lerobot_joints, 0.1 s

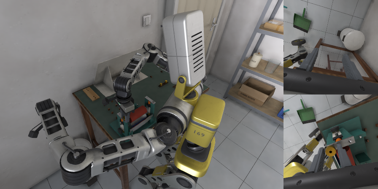R joints 114 -10 -90 91 114 -85 37, 281 137 185, 0 0 -100, 89 -45 0, 31. L joints 111 60 -109 85 -80 90 -83, 481 371 142, 1 0 -100, 95 -30 1, 60. Torso joints 338. Base. Camera -56 574 805, 37 -66 -65, -86 -50 2
{"right_j1.pos": 114.0, "right_j2.pos": -10.1, "right_j3.pos": -90.2, "right_j4.pos": 91.2, "right_j5.pos": 113.6, "right_j6.pos": -85.0, "right_j7.pos": 37.0, "right_grip.pos": 29, "left_j1.pos": 110.8, "left_j2.pos": 59.7, "left_j3.pos": -108.6, "left_j4.pos": 85.2, "left_j5.pos": -79.9, "left_j6.pos": 90.0, "left_j7.pos": -83.4, "left_grip.pos": 55, "t1.pos": 338.1, "forward.pos": 0.0, "left.pos": 0.0, "turn_left.pos": 0.0}

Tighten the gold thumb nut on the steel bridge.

{"right_j1.pos": 110.8, "right_j2.pos": -10.5, "right_j3.pos": -87.5, "right_j4.pos": 91.0, "right_j5.pos": 110.2, "right_j6.pos": -88.5, "right_j7.pos": 9.9, "right_grip.pos": 29, "left_j1.pos": 110.7, "left_j2.pos": 59.8, "left_j3.pos": -108.6, "left_j4.pos": 85.3, "left_j5.pos": -79.9, "left_j6.pos": 90.0, "left_j7.pos": -83.4, "left_grip.pos": 55, "t1.pos": 337.9, "forward.pos": 0.0, "left.pos": 0.0, "turn_left.pos": 0.0}
